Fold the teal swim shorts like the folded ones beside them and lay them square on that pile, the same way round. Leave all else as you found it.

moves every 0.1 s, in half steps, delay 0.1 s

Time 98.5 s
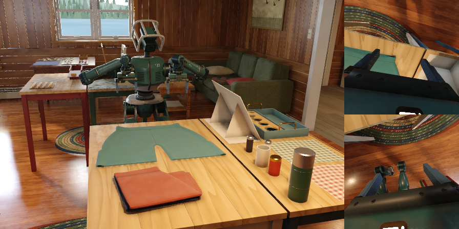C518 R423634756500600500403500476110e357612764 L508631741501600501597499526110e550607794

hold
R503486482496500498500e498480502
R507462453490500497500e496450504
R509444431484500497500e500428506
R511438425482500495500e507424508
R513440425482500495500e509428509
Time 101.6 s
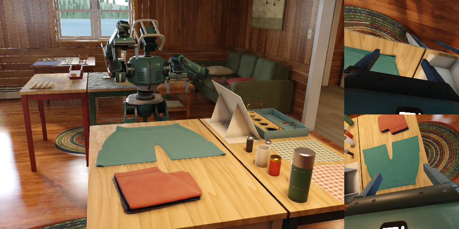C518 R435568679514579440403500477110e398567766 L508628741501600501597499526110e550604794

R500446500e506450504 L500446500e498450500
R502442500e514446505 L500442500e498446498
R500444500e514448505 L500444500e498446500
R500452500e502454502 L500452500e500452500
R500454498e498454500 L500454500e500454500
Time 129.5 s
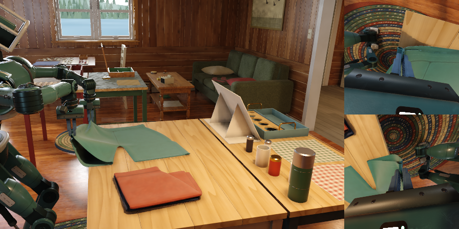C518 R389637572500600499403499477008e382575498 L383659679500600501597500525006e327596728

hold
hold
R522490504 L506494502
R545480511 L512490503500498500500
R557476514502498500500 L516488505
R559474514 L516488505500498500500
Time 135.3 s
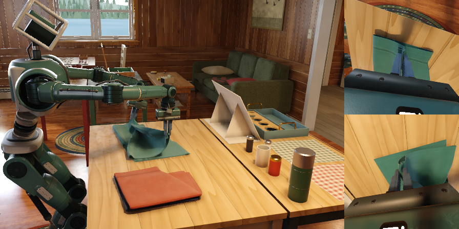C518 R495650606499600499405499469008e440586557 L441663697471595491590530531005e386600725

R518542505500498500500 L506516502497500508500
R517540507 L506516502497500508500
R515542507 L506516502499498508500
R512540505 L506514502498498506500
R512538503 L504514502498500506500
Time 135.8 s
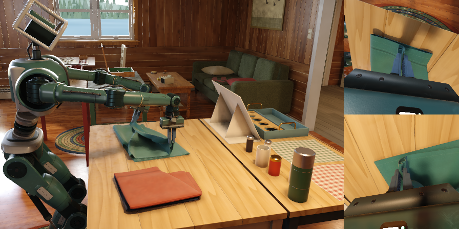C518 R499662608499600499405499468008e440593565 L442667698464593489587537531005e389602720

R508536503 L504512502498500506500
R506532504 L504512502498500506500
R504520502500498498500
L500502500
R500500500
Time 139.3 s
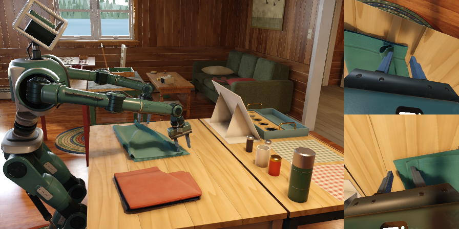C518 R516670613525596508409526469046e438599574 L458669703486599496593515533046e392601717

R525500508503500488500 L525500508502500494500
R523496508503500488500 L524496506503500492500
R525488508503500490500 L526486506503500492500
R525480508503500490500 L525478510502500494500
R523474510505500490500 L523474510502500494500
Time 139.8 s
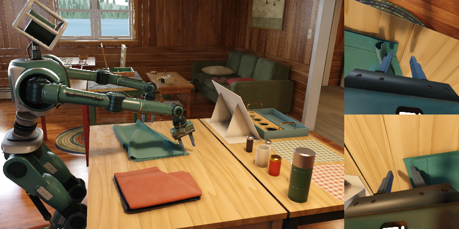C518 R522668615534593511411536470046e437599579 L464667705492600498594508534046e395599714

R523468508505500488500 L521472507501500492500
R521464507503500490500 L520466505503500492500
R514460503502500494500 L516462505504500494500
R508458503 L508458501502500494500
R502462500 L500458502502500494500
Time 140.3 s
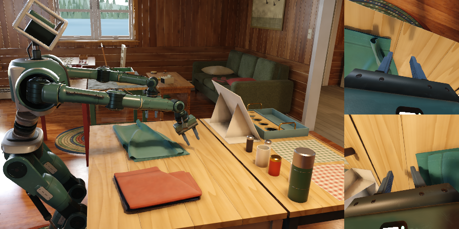C518 R527659617541590514415544471046e438595576 L469659707498600500594502534046e395595715

R500474500 L498472502502500496500
hold
hold
hold
hold
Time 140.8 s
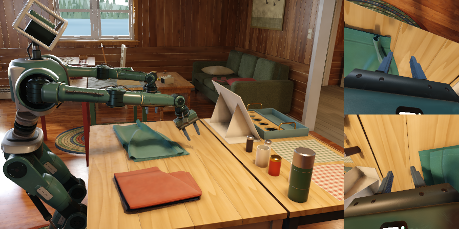C518 R527655617541590514415543472046e439593575 L469654707500600501594499534046e394594717

hold
R484500507496486500507 L493502490500508500507
R467500512492474503513 L486502479500518500513e491494513
R459500511492470503500 L482502473500522500500
R459502509492470505509 L482500475500522500511
R459500511490468505500 L480502475500522500500
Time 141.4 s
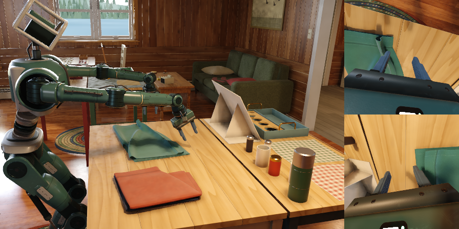C518 R521655619538591516420541456063e440591566 L467654703501600501597499522063e392593719

R461498513490468505507 L482502477500522500506
R463500511492470505500 L484504475500522500500
R464504507492470505506 L484504477500522500507
R465504508492468505500 L484502479500522500500
R465504510492468503507 L487502481500520500506
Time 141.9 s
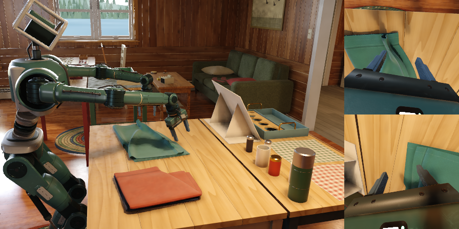C518 R511655621529594518435534432079e440590561 L462655697501600501600499502079e390594722

R467504510492470503500 L487504481498520502500
R470504508490470505506e498490498 L487504483498522502507
R470504508490470505500 L487504483500522500500
R472504508490468505507 L487504483500522500506
R472504508492468505500 L487506483500522500500
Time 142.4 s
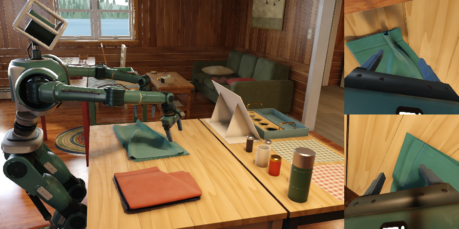C518 R502656623522596518456526414096e440588560 L459656692501600501599499483097e389594723

R474504508492470505507 L489506485500522500507
R474506506490470503500 L489506485500522500500
R476506508490470503504 L489506485500522500504
R478506506492470505500 L489506485500522500500
R478506506492470505500 L491506487500520500500
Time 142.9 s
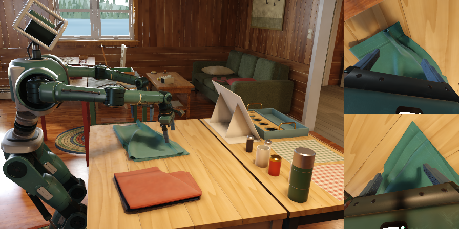C518 R496658625514598515481517403110e440589562 L455657687501600500593499464110e389595723

R480506503490468505500 L491506489500520500500
R482506503490468503500 L491508489500522500500
R484506501492470503500 L493508490500522500500
R484506501492470505500 L495506490500522500500
R486506501490470505500 L495506490500522500500e498496502
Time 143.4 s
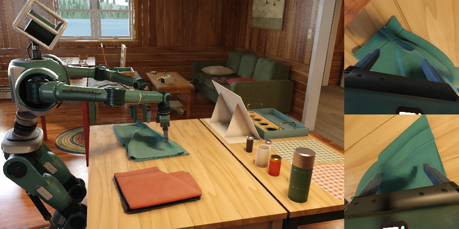C518 R491659625507599510508510401110e440589564 L453659684501600500584499446110e388596723

R486508503490470505500 L493508492498522500500e500496502
R488508501490470503500 L496508494500522500500
R490508499492470503500 L496508494500522500500
R492508499492468505500 L496510494500522500500
R494510498492470505500 L496512496500520500500
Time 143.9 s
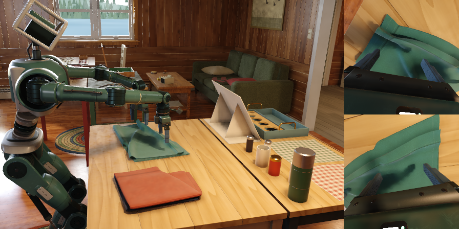C518 R488661625502600504535503406110e440590568 L452661682501600500572499431110e388596723

R494510500494480502500 L498514496500514500500
R496512498496490500500 L498514496500508500500
R498514500 L498518498
R498518500 L496522498
R498524500500500500500 L496524498
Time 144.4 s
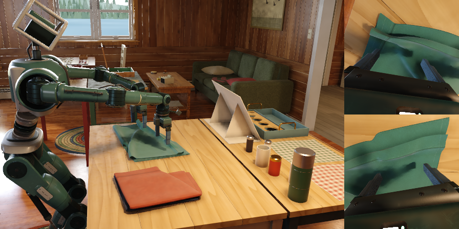C518 R487664625500600500547500412110e440592570 L451665682501600500565499424110e388598723

R498528500 L498524498
R498528500 L500526498
R500526500 L500528498
R500518500 L500518498
hold
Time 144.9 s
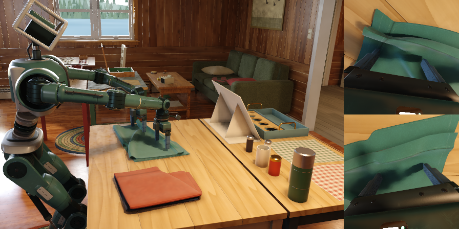C518 R487671625500600500547500412110e439596572 L450672681501600500565499424110e388601722

L500500500
hold
R502500500
R508502501500502498500 L506500504
R514504503502504496500 L513500509
R518504505502504494500 L519500511500502500500
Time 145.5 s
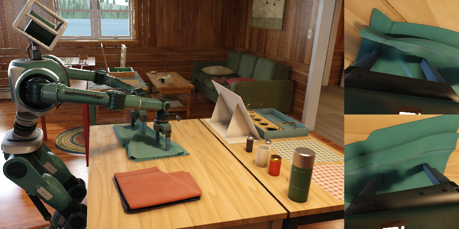C518 R488671625501600500546499411110e439596573 L451672682501600500565499424110e389601721

R518502505502504494500 L519500511
R518500505502502494500 L517498511500502500500
R518498505502502494500 L517500511500502500500
R518498505502504494500 L517500509
R518500505502504494500 L517500509500502500500
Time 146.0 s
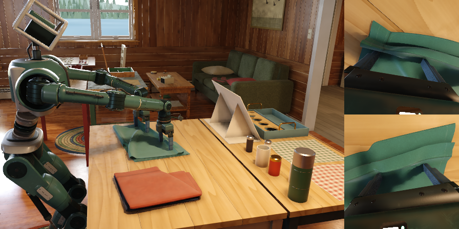C518 R493672626506600501544498410110e438597575 L456672684501600500564499423110e391602719

R516500505502504494500 L517500509
R517500507502502494500 L517500509500502500500
R518500505502502494500 L517500507
R518500505504504494500 L519500507
R516500505504504494500 L519500509500502498500
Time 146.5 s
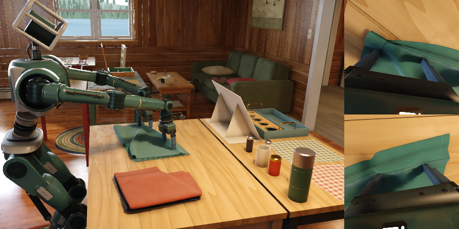C518 R497672628511599503541498409110e438597578 L460672686500600500563499422110e393602716

R516500505502504494500 L517500509
R516500505502502494500 L515500509500502500500
R518500505502502494500 L515500509500502500500
R518500505502504494500 L517500511
R518500505502504494500 L519500509
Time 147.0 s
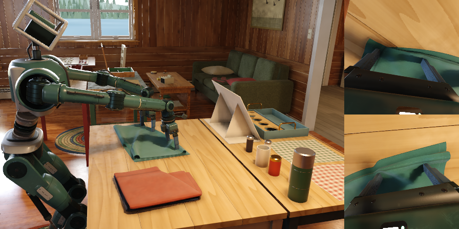C518 R502672629517598504538497408110e437598581 L464672689501600499562499421110e394602714

R518500505502504494500 L519500509500502500500
R518500505504502494500 L517500509
R519498507504502494500 L517500509500502500500
R520498505502504494500 L517498509
R519500507502504494500 L517498509500502500500
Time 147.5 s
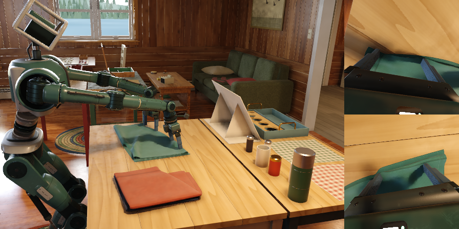C518 R506671630522597506536498407110e435599586 L469672691501600499561499421110e397602709

R516500505502504496500 L515500509
R510500503502502498500 L508500505
L504500502
hold
hold
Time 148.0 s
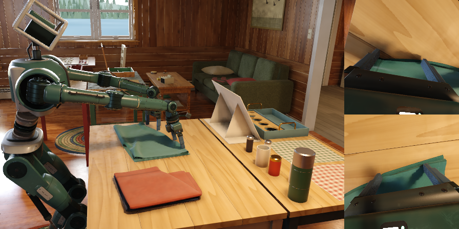C518 R509671631525597507534498406110e434600590 L471672693500600499560499420110e398602707

hold
R494480500498498504496 L500492502500500500496
R486458501497498508490 L500484502500500500491
R478444504497498512500 L500478502
R470444506495496514497 L500476500500500500496e499482508
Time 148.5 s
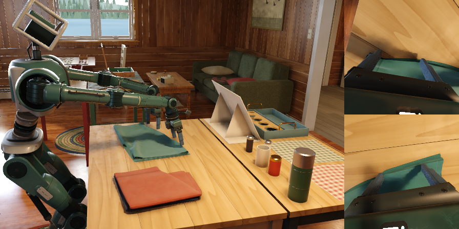C518 R507664632520598505535498406100e435596587 L471669693501600499560499420101e398601707

R457450511495494514500 L500476502
R443458516497490510496 L500476504500500500496
R435464519497488508500 L498474504
R429470521496486506496 L498472504500500500496
R426474529498488506500 L498470504
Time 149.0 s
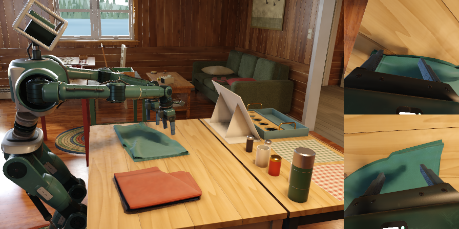C518 R492653636511599503543498410089e439587578 L471662694501600499560499420089e398597710

R424478533498488504495e505472482 L498470504500500500495
R424480537498488504500 L496470506500498500500
R422482538498490504496 L495470508500496500496
R420484538498490506500 L493472511
R420486538498490506496 L491472513500498500496
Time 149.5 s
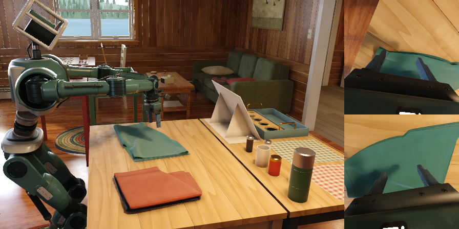C518 R472648645508600502552498414080e439582576 L470655696501600499562499421080e397593713

R419490540498492504500 L485474515500496500500
R419490542498492504495 L483476517502496500495
R421492542498492504500 L483478519502496500500
R423494541500492504496 L483482519500496500496
R425496541500492502500 L481484517
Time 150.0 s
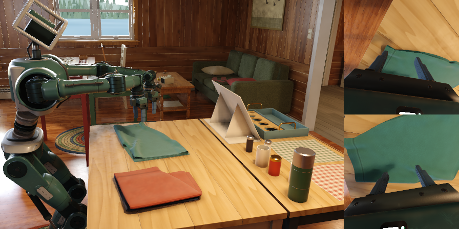C518 R452646655504600501558499419067e438580582 L466649700501600500564499423067e393590719

R425494543498492502496 L479486517500498500496
R425494541498494502500 L479488517500498500500
R427496539500494504496 L479492519500496500496
R430498535500494504500e486492535 L479492517
R434498533498494502495 L481494517500498500495
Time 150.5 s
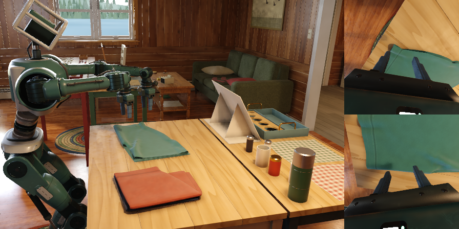C518 R432645665502600501563499422059e435578591 L461646705502600500566499425059e387589725

R438498532498494502500 L481496517
R442500532500496502496 L481498515500498502496e487492515
R446500528500496502500 L483498515
R452500523 L487498511500498500500
R469498514 L491500509
